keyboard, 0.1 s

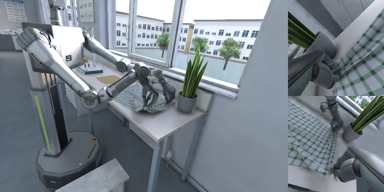R 48 422 810, -18 98 -11, 85 21 49, 0, tips 12 54 146, 26 57 149, 5 68 149, -15 57 145, -33 60 130. L 253 510 1074, 14 98 10, -71 3 71, 0, tips 17 -47 147, 26 -62 149, 8 -60 149, -15 -57 145, -32 -59 130. Camera 1380, 4 41 91, 100 -9 0

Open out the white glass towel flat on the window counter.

-
